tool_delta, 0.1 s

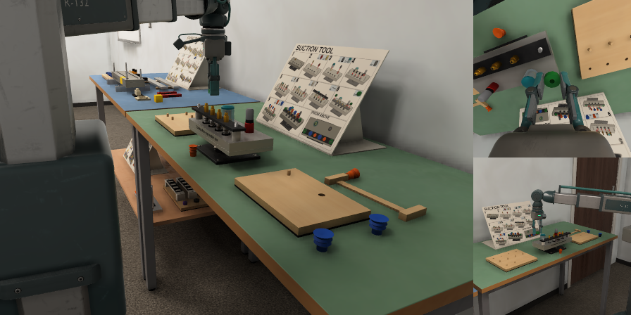R -61 159 1077, 1 100 0, -18 0 98, 28. Base. Camera 1109, 1 32 95, 100 -2 0

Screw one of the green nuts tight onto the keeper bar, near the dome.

R537482501500501491489 B500500500
